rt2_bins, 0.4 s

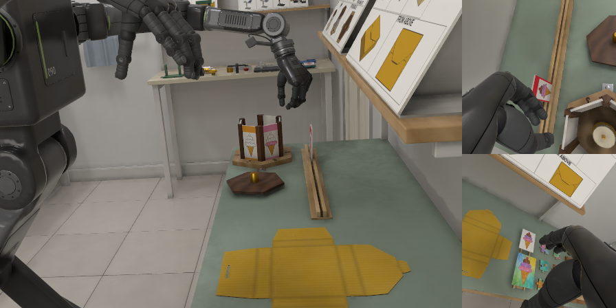R 360 -331 1162, 0 0 -100, 97 -26 0, 96, tips 15 -12 123, 21 106 124, 4 106 125, -13 107 122, -28 104 102. L 554 360 937, -16 18 -97, -62 75 24, 15, tips 13 -17 125, 19 -49 121, 4 -46 118, -9 -38 59, -21 -38 54. Camera 522 -1020 1259, -10 95 -31, 99 7 -9

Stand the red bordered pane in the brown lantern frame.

0 128 128 128 128 128 128 0 128 128 128 128 128 128 128 128 128 128 128 128 128 128 128 143 115 122 128 128 183 215 128 128 128 128 128 128 128 128 128 128 128 128 128 128 128
